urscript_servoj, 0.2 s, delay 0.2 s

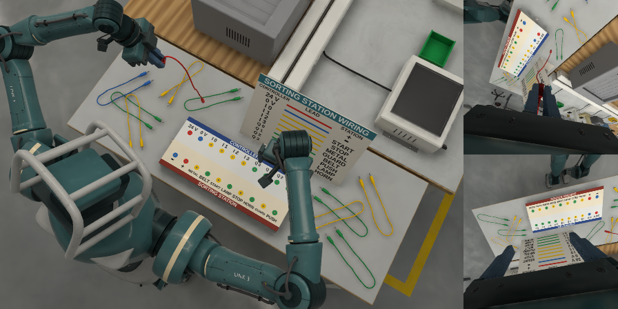R joints -8 123 31 110 -52 96 -146, 347 -332 459, 0 0 -100, 0 100 0, 110. L joints 118 41 -83 99 117 -85 -5, 442 96 495, 17 -40 -90, 93 37 1, 11. Torso joints 475. Base. Camera 42 -345 1511, 25 13 -96, 49 -87 1
servoj([-0.1344, 2.1453, 0.5348, 1.9253, -0.9075, 1.6734, -2.5549]) # right
rq_move(0) # right
servoj([2.0561, 0.7206, -1.4501, 1.7194, 2.0486, -1.4873, -0.0822]) # left
rq_move(230) # left
set_torso([0.475])
set_base([0.000, 0.000, 0.0000])

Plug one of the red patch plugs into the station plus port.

servoj([2.0549, 0.8586, -1.3979, 1.9212, 2.0348, -1.3552, 0.0708]) # left
rq_move(255) # left
set_base([0.000, 0.000, -0.0001])
